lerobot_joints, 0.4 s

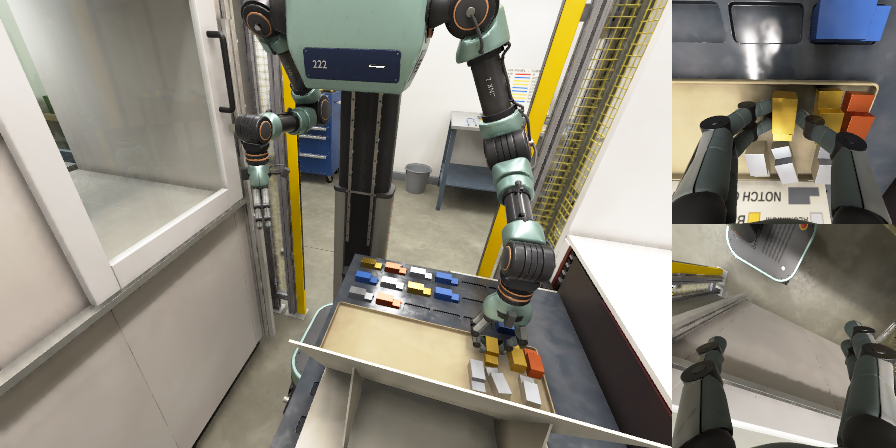R joints -40 -8 137 -6 -96 -37, 206 -222 193, 0 0 -100, 85 52 0, 126, tips 0 -75 146, 12 74 147, -12 74 147. L joints -11 27 82 28 -72 -94, 337 421 41, 0 0 -100, 1 100 0, 22, tips 0 20 146, 12 -20 147, -12 -20 147. Torso joints 923. Base. Camera 888 231 620, -82 -27 -51, -33 94 2
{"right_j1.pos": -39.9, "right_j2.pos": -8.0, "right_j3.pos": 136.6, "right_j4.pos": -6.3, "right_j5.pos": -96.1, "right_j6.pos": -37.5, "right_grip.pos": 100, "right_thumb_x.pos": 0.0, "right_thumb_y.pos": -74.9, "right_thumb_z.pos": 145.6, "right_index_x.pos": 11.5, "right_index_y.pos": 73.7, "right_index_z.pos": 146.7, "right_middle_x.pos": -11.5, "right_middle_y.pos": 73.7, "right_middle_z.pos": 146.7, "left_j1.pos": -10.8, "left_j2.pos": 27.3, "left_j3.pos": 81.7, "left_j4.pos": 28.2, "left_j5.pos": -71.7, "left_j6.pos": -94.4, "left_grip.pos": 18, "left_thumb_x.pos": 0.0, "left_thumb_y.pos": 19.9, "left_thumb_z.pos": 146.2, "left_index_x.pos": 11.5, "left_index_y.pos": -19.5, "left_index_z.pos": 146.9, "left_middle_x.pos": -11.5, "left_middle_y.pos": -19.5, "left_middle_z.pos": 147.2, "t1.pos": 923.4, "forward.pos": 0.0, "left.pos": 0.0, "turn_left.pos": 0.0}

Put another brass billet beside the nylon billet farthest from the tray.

{"right_j1.pos": -40.0, "right_j2.pos": -7.9, "right_j3.pos": 136.6, "right_j4.pos": -6.1, "right_j5.pos": -96.0, "right_j6.pos": -37.4, "right_grip.pos": 100, "right_thumb_x.pos": 0.0, "right_thumb_y.pos": -74.9, "right_thumb_z.pos": 145.6, "right_index_x.pos": 11.5, "right_index_y.pos": 73.6, "right_index_z.pos": 146.8, "right_middle_x.pos": -11.5, "right_middle_y.pos": 73.6, "right_middle_z.pos": 146.8, "left_j1.pos": -12.1, "left_j2.pos": 29.1, "left_j3.pos": 85.4, "left_j4.pos": 29.4, "left_j5.pos": -73.8, "left_j6.pos": -92.7, "left_grip.pos": 4, "left_thumb_x.pos": 0.0, "left_thumb_y.pos": -0.7, "left_thumb_z.pos": 136.8, "left_index_x.pos": 11.5, "left_index_y.pos": -3.5, "left_index_z.pos": 140.9, "left_middle_x.pos": -11.5, "left_middle_y.pos": -4.1, "left_middle_z.pos": 140.9, "t1.pos": 923.5, "forward.pos": 0.0, "left.pos": 0.0, "turn_left.pos": 0.0}
